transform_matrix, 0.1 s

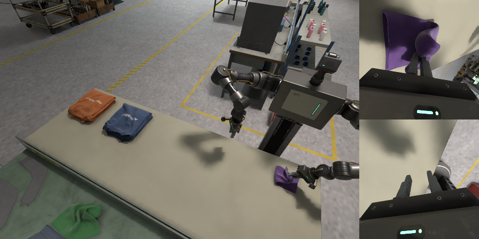R 418 -327 972, 0 0 -100, -83 -56 0, 40. L 447 127 877, -1 -56 -83, -1 -83 56, 8. Base. Camera 1361 -170 2016, -59 -38 -72, -55 83 2
right matrix: 0.564 -0.826 0.002 0.418 -0.826 -0.564 0.002 -0.327 -0.001 -0.003 -1.000 0.972; gripper: 0.040
left matrix: 1.000 -0.009 -0.006 0.447 -0.011 -0.828 -0.560 0.127 0.001 0.560 -0.828 0.877; gripper: 0.008
base: 0.000 0.000 0.000

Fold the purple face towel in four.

right matrix: 0.563 -0.827 0.002 0.418 -0.827 -0.563 0.000 -0.326 0.002 -0.002 -1.000 0.972
left matrix: 1.000 -0.009 -0.006 0.447 -0.011 -0.811 -0.585 0.130 0.001 0.585 -0.811 0.875
